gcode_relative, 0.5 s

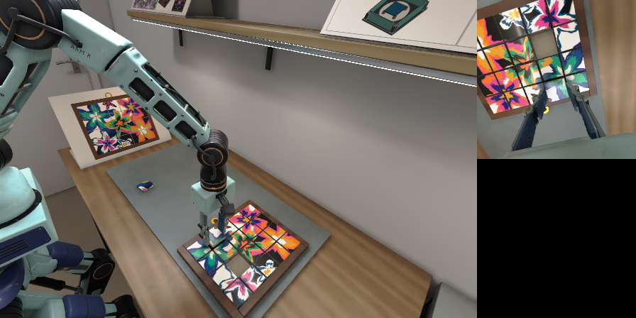R 423 -326 59, 0 -1 -100, -100 -1 0, 48. Base. Camera 163 -657 598, 59 58 -56, 72 -69 6

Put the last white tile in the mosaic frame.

G91 G1 X0.0 Y-0.1 Z-7.7 A0.0 B0.0 C-0.5 S39.8
